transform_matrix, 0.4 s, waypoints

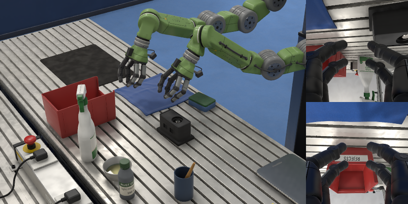R 817 -210 104, 46 5 -89, -8 100 1, 33, tips 18 -24 147, 18 24 147, -18 24 146, -18 -25 147. L 761 -23 117, 61 -8 -79, 15 99 1, 33, tips 18 25 147, 18 -24 146, -18 -24 146, -18 24 146. Camera 1649 1285 1055, -45 -72 -52, -83 55 -3
right matrix: -0.886 -0.081 0.457 0.817 -0.067 0.997 0.045 -0.210 -0.459 0.009 -0.888 0.104; gripper: 0.033; thumb: 0.018 -0.024 0.147; index: 0.018 0.024 0.147; middle: -0.018 0.024 0.146; ring: -0.018 -0.025 0.147
left matrix: -0.777 0.146 0.612 0.761 0.119 0.989 -0.084 -0.023 -0.618 0.007 -0.786 0.117; gripper: 0.033; thumb: 0.018 0.025 0.147; index: 0.018 -0.024 0.146; middle: -0.018 -0.024 0.146; ring: -0.018 0.024 0.146

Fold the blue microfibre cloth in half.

right matrix: -0.901 -0.033 0.433 0.821 -0.029 0.999 0.016 -0.303 -0.433 0.002 -0.901 0.062; index: 0.018 0.025 0.147; middle: -0.018 0.025 0.147
left matrix: -0.748 0.150 0.646 0.801 0.118 0.989 -0.094 -0.111 -0.653 0.006 -0.758 0.068; thumb: 0.018 0.025 0.146; index: 0.018 -0.025 0.146; middle: -0.018 -0.025 0.146; ring: -0.018 0.025 0.146
